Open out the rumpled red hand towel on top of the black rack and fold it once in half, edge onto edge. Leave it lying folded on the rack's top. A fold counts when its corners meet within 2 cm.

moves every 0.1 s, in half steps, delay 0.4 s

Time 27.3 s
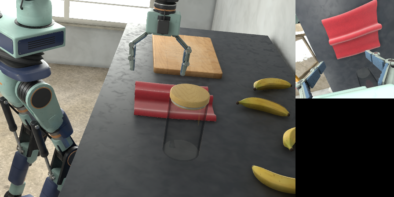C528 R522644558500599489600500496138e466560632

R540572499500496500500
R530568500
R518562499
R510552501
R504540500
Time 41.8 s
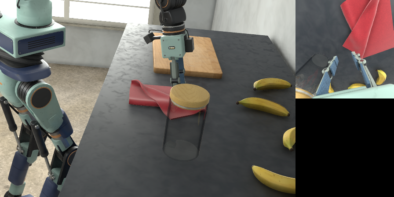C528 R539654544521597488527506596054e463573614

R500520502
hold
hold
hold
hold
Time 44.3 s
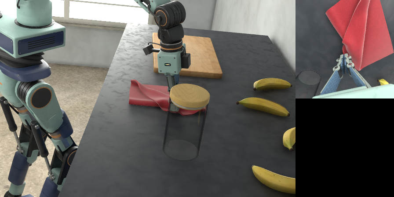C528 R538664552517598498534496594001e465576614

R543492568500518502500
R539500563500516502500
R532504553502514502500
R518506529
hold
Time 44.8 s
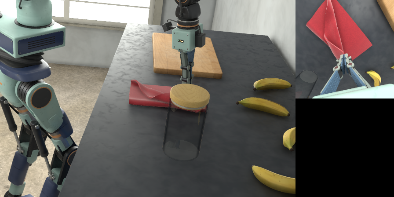C528 R548654568512599496551497586001e471572625

R500500500
hold
hold
hold
hold
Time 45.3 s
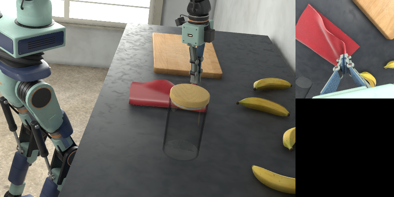C528 R555655579510599496559497581001e475572631

hold
hold
hold
hold
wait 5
R508514521500508502500
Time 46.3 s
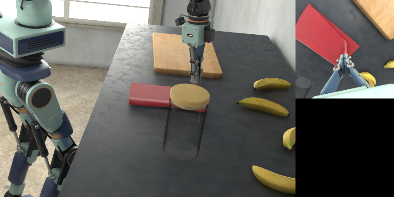C528 R555654579511599496559497581001e475572631

R519528540502516504500
R523536544502516504500
R518532529502516502500
R507518515
hold
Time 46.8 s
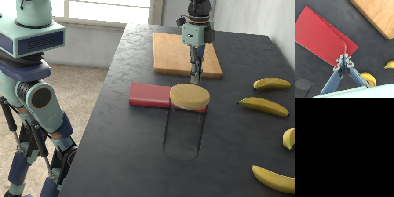C528 R556656582510599496562497579001e476572632

R502500502
hold
hold
hold
hold
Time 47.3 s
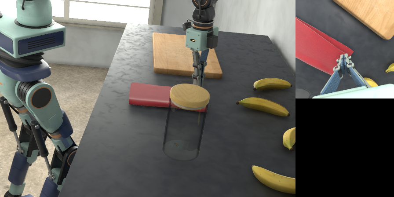C528 R559662587507600496569498573001e480576635

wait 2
R505502510500502500500
R510504521500504500500
R514504527500506500500
R514504527
R510512523500504500500
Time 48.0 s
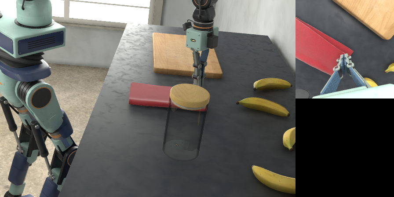C528 R559662587508600496568497573001e480576635

R507518515
R504512506
R502504502
hold
hold
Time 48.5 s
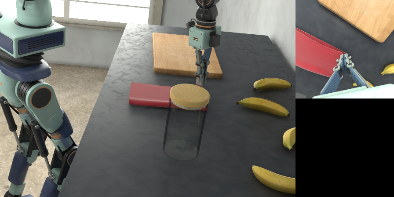C528 R562664594507600496571498570001e481576638

R500496500500500500524
R500492500500500500532
R500488500
R500482500500500500533
R496464500502500502500
R488444501502500504540
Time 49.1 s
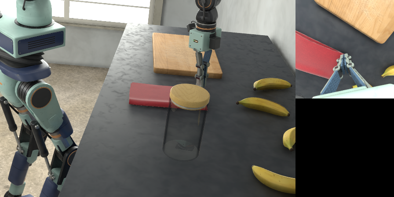C528 R563665595507600496571498570003e482577639

R462430501504500504533e472458498
R436426501504500506540e454432500
R420428500504500506540
R418434502504500506540
R426448502504502506540
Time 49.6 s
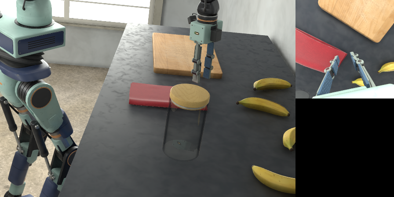C528 R562657595506600497571498570048e481575639

R442460502502502506537
R468478500502500504500
hold
hold
hold
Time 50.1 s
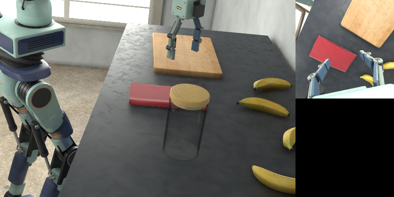C528 R542639595502600499572499570116e467555641

hold
R500500500
hold
hold
hold
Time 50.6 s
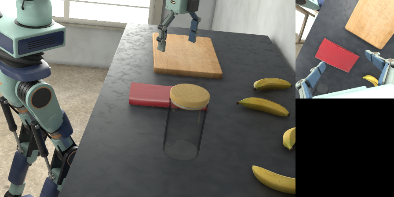C528 R538636595500600500572500570138e464553641

hold
hold
hold
hold
hold
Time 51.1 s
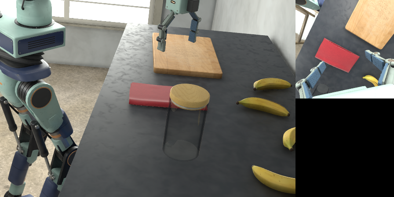C528 R538636595500600500572500570138e464553641

hold
